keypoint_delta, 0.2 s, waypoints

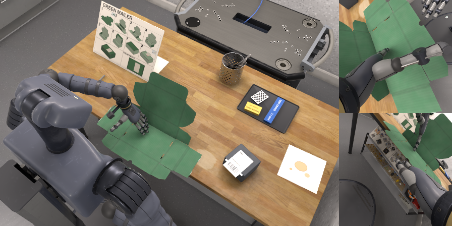R -212 1354 466, 3 99 13, 18 -14 97, 29, tips 55 104 74, 27 143 97, 4 152 103, -18 145 97, -40 123 85. L -208 1277 786, -38 91 18, -83 -42 36, 96, tips 122 -2 32, 27 -143 97, 4 -154 101, -18 -145 97, -38 -123 85. Base. Camera 2063, 0 83 55, 100 0 0

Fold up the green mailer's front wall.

R503516509500501495503500503m500501499r500499501l500501500 L503510500491488501485499502t500502499m501504505r500500500l500501501 B500500500
